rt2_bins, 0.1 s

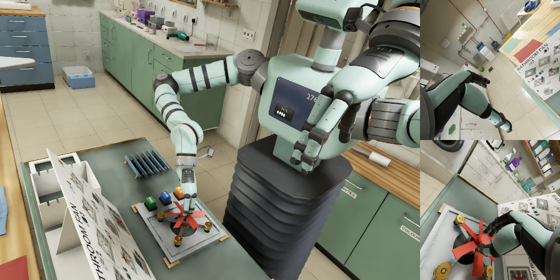R 415 -56 950, 3 0 -100, 53 85 1, 28, tips 13 18 105, 18 58 106, 3 59 106. L 511 268 1368, 0 0 -100, -100 0 0, 81, tips 13 10 103, 18 -89 104, 3 -90 105. Base. Camera 797 367 1512, -62 -60 -51, -75 65 14

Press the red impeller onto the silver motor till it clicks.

0 128 128 130 128 128 128 114 128 129 129 128 128 129 128 128 128 128 128 128 128 128 128 0 128 128 128 128 128 128 128 128 128 128 128 128
